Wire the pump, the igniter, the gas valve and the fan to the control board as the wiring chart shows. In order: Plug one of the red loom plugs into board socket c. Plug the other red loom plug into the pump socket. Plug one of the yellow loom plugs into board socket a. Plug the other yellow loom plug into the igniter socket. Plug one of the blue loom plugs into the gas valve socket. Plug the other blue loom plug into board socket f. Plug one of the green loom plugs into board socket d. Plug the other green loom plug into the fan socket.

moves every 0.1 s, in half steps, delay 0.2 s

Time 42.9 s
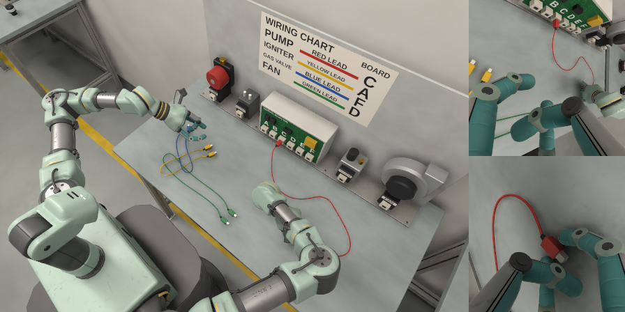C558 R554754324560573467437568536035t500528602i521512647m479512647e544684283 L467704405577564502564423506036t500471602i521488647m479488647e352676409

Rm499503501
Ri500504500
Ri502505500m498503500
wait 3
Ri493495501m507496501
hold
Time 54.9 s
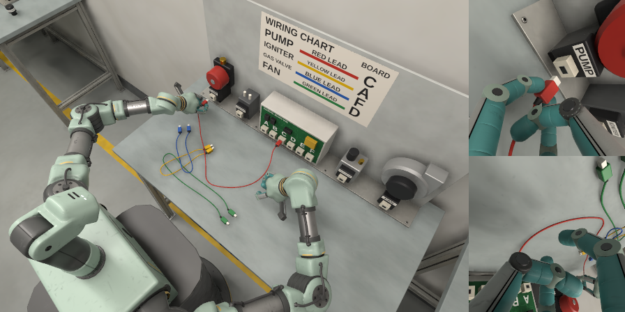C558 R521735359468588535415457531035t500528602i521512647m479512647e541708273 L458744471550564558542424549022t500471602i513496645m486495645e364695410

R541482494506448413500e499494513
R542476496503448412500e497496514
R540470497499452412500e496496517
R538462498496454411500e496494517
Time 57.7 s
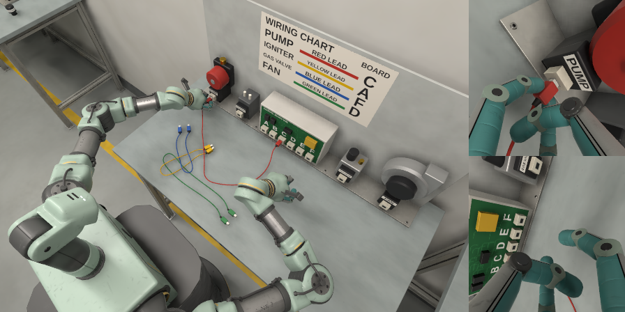C558 R541722359560567542445574461035t500528602i521512647m479512647e542702277 L463745476545568558546427551023t500471602i513495645m486495645e373695412

hold
Lt500501498i507496499m493496499
hold
Lt500501499i507496499
Li507496500m493496500
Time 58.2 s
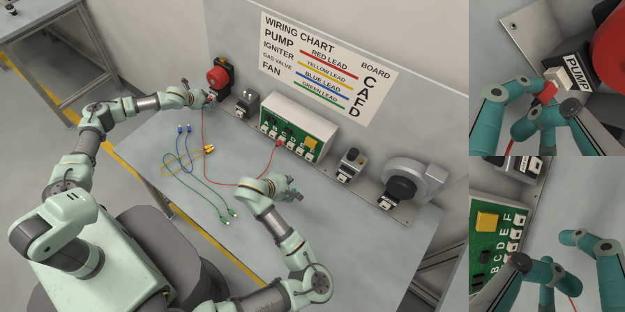C558 R541722359560567542445574461035t500528602i521512647m479512647e542702277 L463745476545568558546427551024t500471602i513494645m486494645e374695412

Li502498502m499498502
Lt500500502i499499502m501499502
Li497500502m503500502
Lm503501501
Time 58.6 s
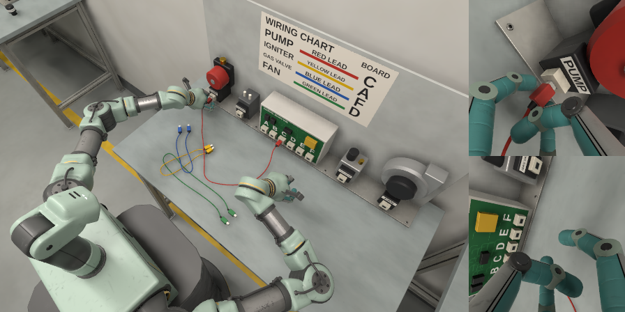C558 R541722359560567542445574461035t500528602i521512647m479512647e542702277 L464745477545568558546427550035t500472600i521489645m478489645e374695412

hold
Lt500500501
hold
hold
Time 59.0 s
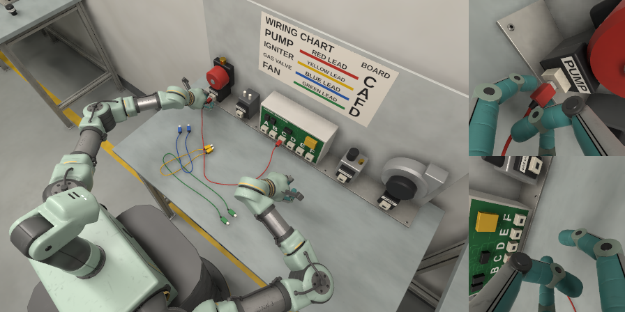C558 R541722359560567542445574461035t500528602i521512647m479512647e542702277 L464745477545568558546427551032t500472602i519489646m481490646e374695412

hold
hold
L490494487
L484492476
L478492472
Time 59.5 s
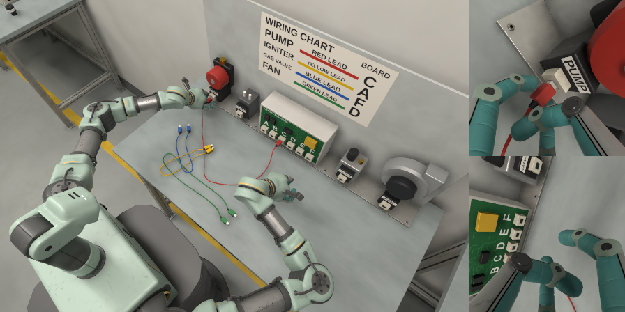C558 R541722359560567542445574461035t500528602i521512647m479512647e542702277 L464745477545568558546427550031t500472602i519489646m482490646e374695412

L481494473
hold
hold
L498496494
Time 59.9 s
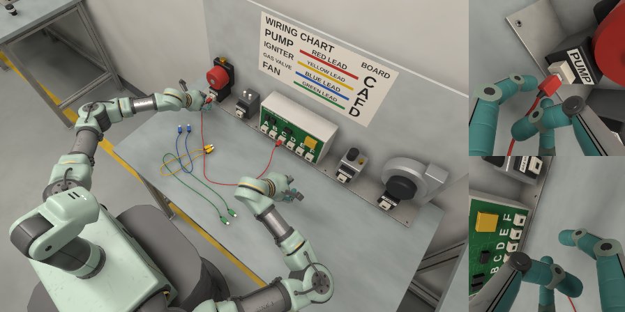C558 R541722359560567542445574461035t500528602i521512647m479512647e542702277 L461744473545568558546427550031t500472603i519489646m482490646e369695411

hold
hold
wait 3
Li490506498m511506497
Li489506497m512507496
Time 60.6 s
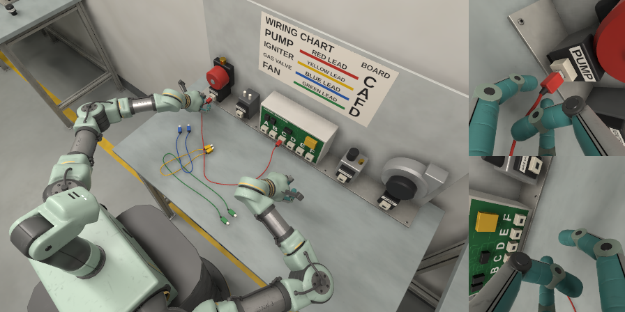C558 R541722359560567542445574461035t500528602i521512647m479512647e542702277 L460744473545568558546427550031t500472603i519489646m482490646e369694411

Li489506496m512507496
Li488507495m512506495
Li488507494m512506494
Li488506494m513506493
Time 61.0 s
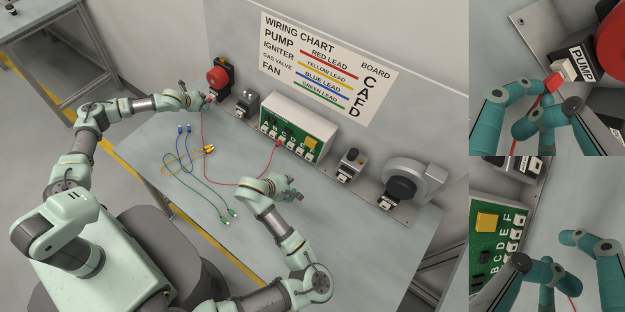C558 R541722359560567542445574461035t500528602i521512647m479512647e542702277 L460744473545568558546427551018t500472603i510495644m491495644e369694411

Lt500500498i488504494
R499498498 Lt500500497
hold
hold
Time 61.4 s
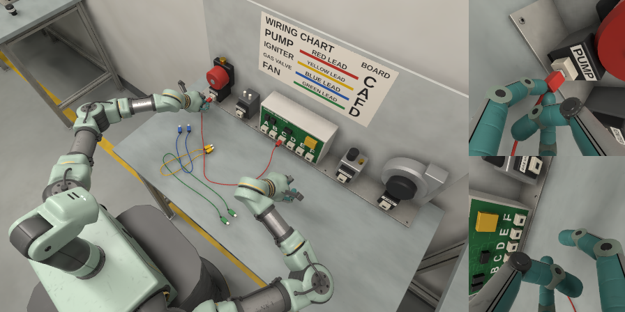C558 R541722359560567542445574461035t500528602i521512647m479512647e542702277 L460744472545568557546427551016t500472602i509497644m491497644e369694411

hold
L503494503
L507492506
L512490513
L518490517
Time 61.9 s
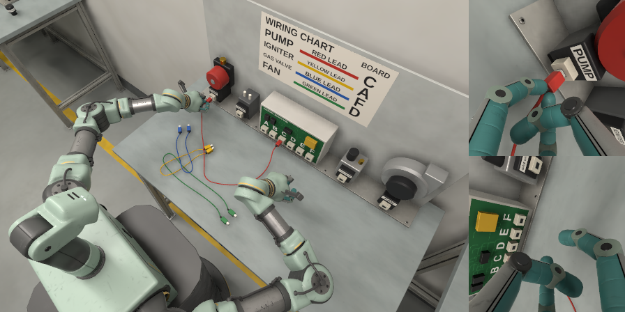C558 R541722359560567542445574461035t500528602i521512647m479512647e542702277 L460744473545569557546427551016t500472600i509497644m491497644e369694411

L520490522
L522490523i488506493m513508492
Lm513509492
L518494518504500498500
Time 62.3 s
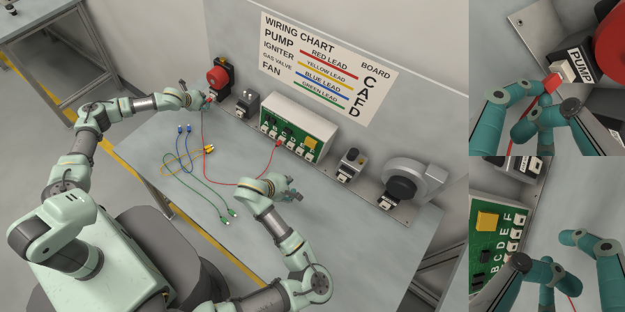C558 R540722358561567543445574462035t500528602i521512647m479512647e542702277 L461744474544569557547428551020t500472600i509491645m491491645e371694412

L511498511
L503504503
L499506498t500500501
L498506494
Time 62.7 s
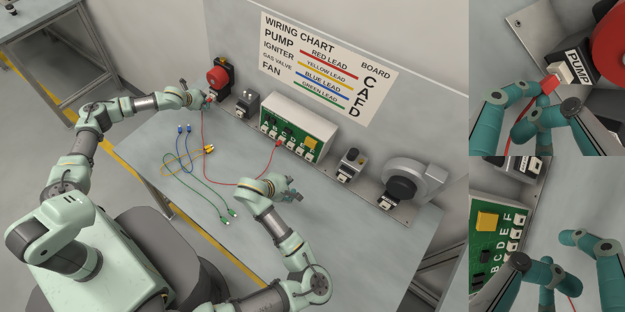C558 R541722358560567542445574462035t500528602i521512647m479512647e541703277 L461743474544569557547428551022t500472600i510490646m491490645e372694412

hold
L501500497
Lt500500502
Lt500500499
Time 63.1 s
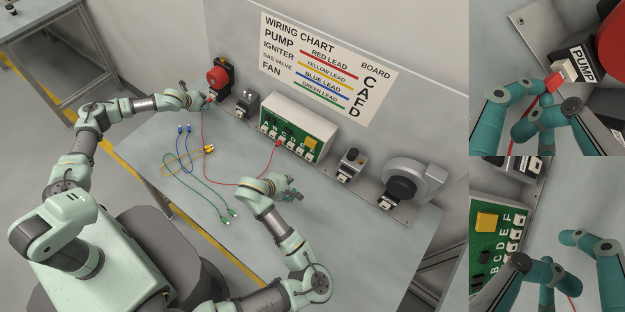C558 R541722359560567542445574461035t500528602i521512647m479512647e542703277 L461745473545569557547427551017t500472601i510495645m491495644e370695411

Lm513505493
Li487504494
hold
L505488502
L505480502
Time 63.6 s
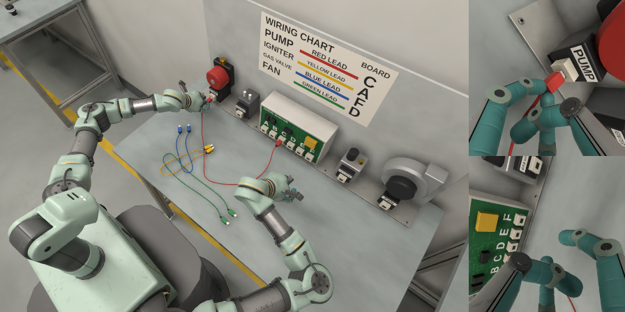C558 R541722359560567542445574461035t500528602i521512647m479512647e542702277 L461745473545568558546427550017t500472600i510496645m491496644e370695411

L510478509
L517478515
L522484521
L525486524t500500503
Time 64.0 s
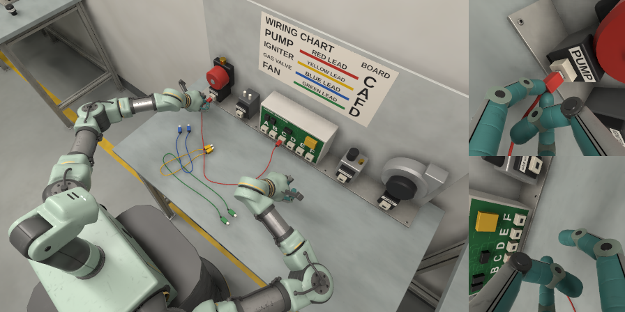C558 R541722359560567542445574461035t500528602i521512647m479512647e542702277 L461744473545569557547427551018t500472600i510494645m491494645e370694411

L522492521t500501500
L516494517
L507500508
L499504498t500500499
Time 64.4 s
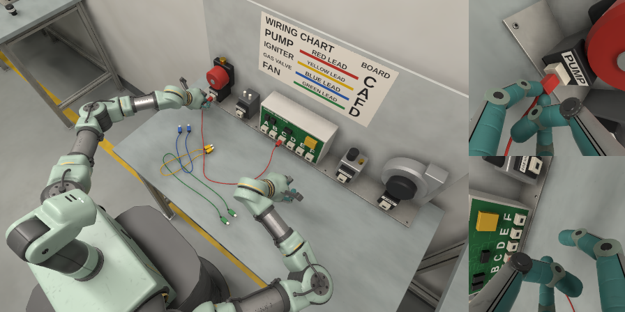C558 R540722358561567543445574462035t500528602i521512647m479512647e541703277 L462742475544569557547428551022t500472601i509490646m490489646e373694412

L495506493
L494506490
hold
L498500494
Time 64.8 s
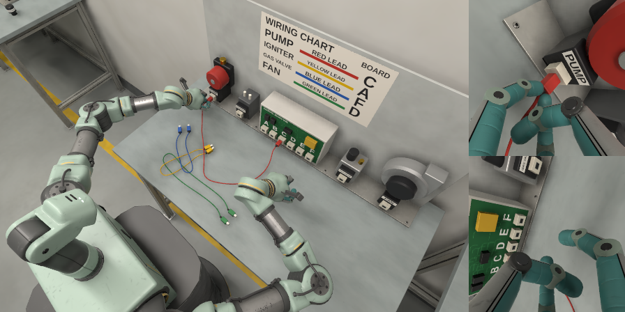C558 R541722359560567542445574462035t500528602i521512647m479512647e541703277 L462743474544569557547428551018t500473599i509493645m491492645e372694412

hold
hold
hold
Li505497499m496497499
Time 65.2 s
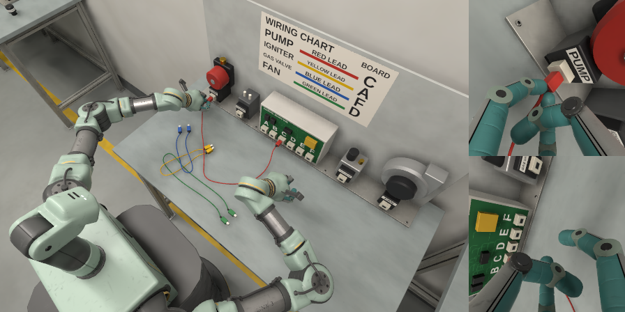C558 R541722359560567542445574462035t500528602i521512647m479512647e542702277 L461744474545568558546427550015t500473599i509497645m491496645e370694412

Li507496499m493496499
hold
Lt500500501i507496499m493496499
Li510493501m491494501
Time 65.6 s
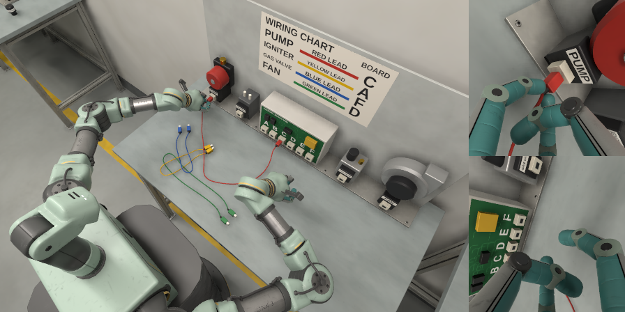C558 R541722359560567542445574461035t500528602i521512647m479512647e542702277 L461744474545568558546427550021t500473599i513495643m488495643e370694411

Lt500499502i507494503m493495503
hold
Lt500499502i501498502
Li499500501m500499501
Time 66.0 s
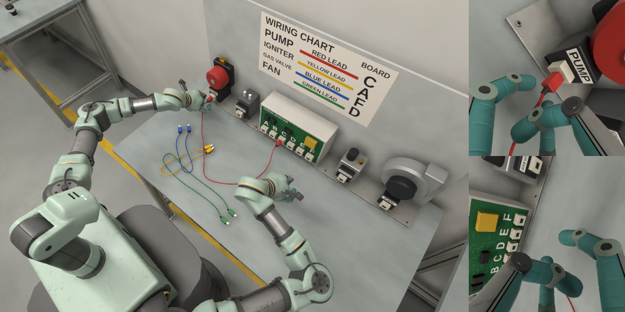C558 R541722359560567542445574461035t500528602i521512647m479512647e542702277 L461744474545568558546427550037t500472601i522488646m478488646e370694411

Lt500500501
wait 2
R484488504502496499500 L482478462e476484499
R466478512504490498500 L465462426499502503500
R444464521507478495500 L459452378489504511500
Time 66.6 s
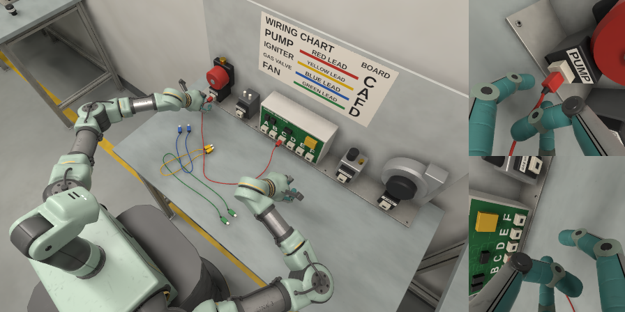C558 R541722359560567542445574461035t500528602i521512647m479512647e542702277 L461744474545568558546427550037t500471602i521488647m478487646e370694411

R424452524509470494500 L468454347476510525500
R414446528510462494500e489496531 L498466330461516542500
R409444530511460495500e488496533 L528476329448522558500
R408446535511458495500e485498536 L554486340439526568500
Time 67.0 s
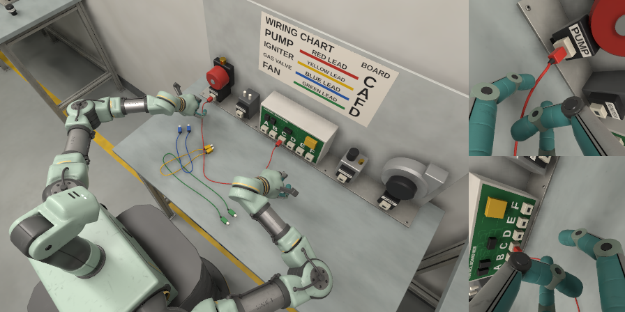C558 R534718362558565549449576459035t500528602i521512647m479512647e541701280 L456738460543572554550431552037t500471603i521488647m478487646e362689411

R408450539511460495500 L570484353435528574500
R413458542510462494500 L575480370433528575500
R420466541510466494500 L575476386434528572500
R436474539509470496500 L563480405445524561500
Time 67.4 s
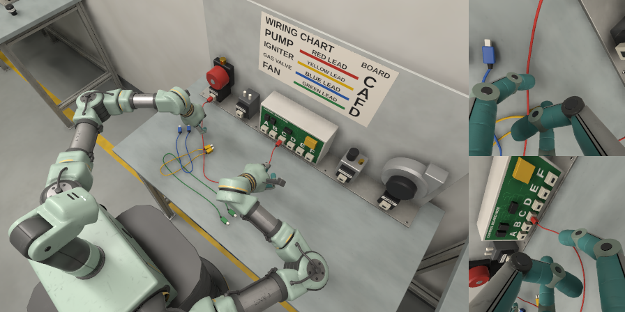C558 R520710368547561564461579453035t500528602i521512647m479512647e539700285 L461737435522594527572466560036t500472603i521488647m478487646e378682414

R451482533507476497500 L549488424457520548500
R470490523 L529496449473512530500
hold
L504498488
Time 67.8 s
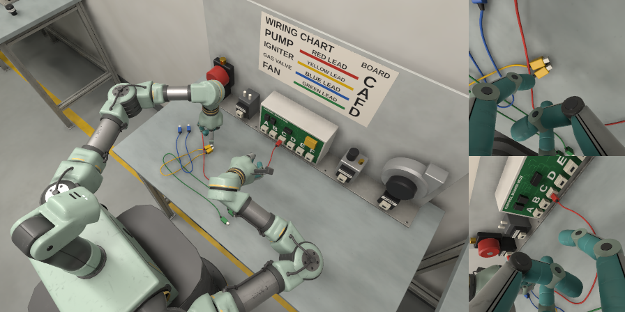C558 R509706375537556574471583451035t500528602i521512647m479512647e536700291 L470735418489599495584512553037t500471602i521488647m478487646e406674412

hold
hold
hold
R498498496 L493520494500498500500
